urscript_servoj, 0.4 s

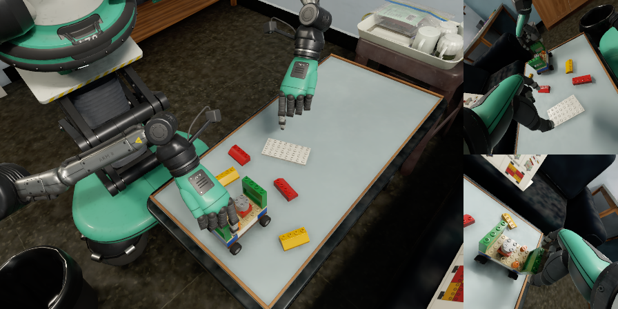R joints 56 19 -60 108 5 -89 58, 540 9 129, 0 -3 -100, 100 5 -1, 53, tips 15 0 124, 15 93 125, 6 43 74, -10 40 66, -21 39 60. L joints 18 100 -24 116 128 -36 -70, 451 318 160, 0 0 -100, -41 91 0, 53, tips 15 0 124, 15 -94 125, 6 -43 74, -10 -40 66, -21 -39 60. Torso joints 58. Camera 837 -145 699, -54 38 -76, 65 76 -8
servoj([0.9793, 0.3272, -1.0421, 1.8799, 0.0924, -1.5521, 1.0104]) # right
rq_move(115) # right
set_thumb([0.015, 0.000, 0.124]) # right
set_index([0.015, 0.093, 0.125]) # right
set_middle([0.006, 0.043, 0.074]) # right
set_ring([-0.010, 0.040, 0.066]) # right
set_little([-0.021, 0.039, 0.060]) # right
servoj([0.3221, 1.7483, -0.4253, 2.0178, 2.2364, -0.6315, -1.2236]) # left
rq_move(114) # left
set_thumb([0.015, 0.000, 0.124]) # left
set_index([0.015, -0.094, 0.125]) # left
set_middle([0.006, -0.043, 0.074]) # left
set_ring([-0.010, -0.040, 0.066]) # left
set_little([-0.021, -0.039, 0.060]) # left
set_torso([0.058])

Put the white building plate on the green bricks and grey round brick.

servoj([0.9794, 0.3272, -1.0423, 1.8791, 0.0926, -1.5519, 1.0101]) # right
rq_move(114) # right
set_little([-0.022, 0.039, 0.059]) # right
rq_move(69) # left
set_thumb([0.015, 0.012, 0.123]) # left
set_index([0.015, -0.105, 0.123]) # left
set_middle([0.006, -0.044, 0.073]) # left
set_ring([-0.010, -0.040, 0.065]) # left
set_little([-0.021, -0.039, 0.059]) # left
